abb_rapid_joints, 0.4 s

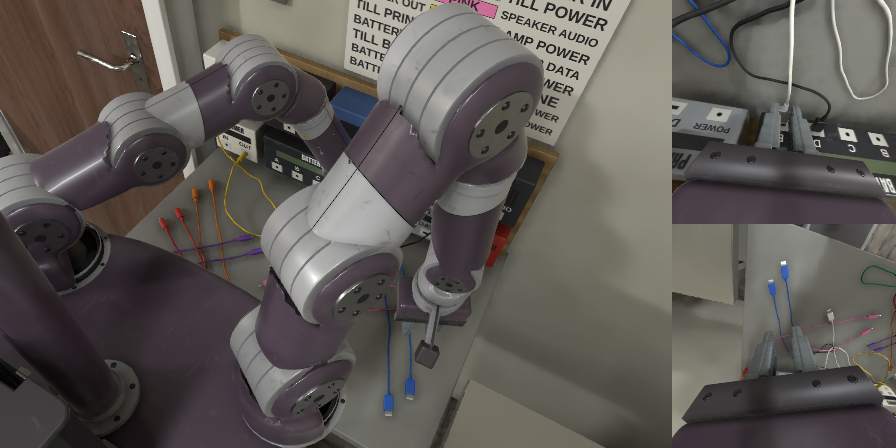R joints 31 13 9 147 -130 -9 75, 270 -283 205, 12 6 -99, -43 90 0, 25. L joints -31 72 -10 91 126 -14 -97, 540 -50 60, 37 0 -93, 0 100 0, 16. Torso joints 777. Base. Camera -130 -312 896, 57 26 -78, 48 -87 6
T_ROB_R: MoveAbsJ [30.5,13.2,9.4,147.5,-130.0,-8.6,74.9], vmax, fine, tool0;
T_ROB_R: g_MoveTo 24.7;
T_ROB_L: MoveAbsJ [-30.9,72.0,-10.2,91.1,125.9,-13.5,-97.3], vmax, fine, tool0;
T_ROB_L: g_MoveTo 15.7;
Set_torso [776.8];
Set_base [0.0,0.0,0.0];

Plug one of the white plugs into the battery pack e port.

T_ROB_R: MoveAbsJ [30.4,13.6,9.0,147.4,-130.3,-8.6,75.3], vmax, fine, tool0;
T_ROB_L: MoveAbsJ [-30.2,73.5,-11.1,88.1,133.0,-14.7,-105.2], vmax, fine, tool0;
T_ROB_L: g_MoveTo 0.0;
Set_base [-0.1,0.0,0.0];
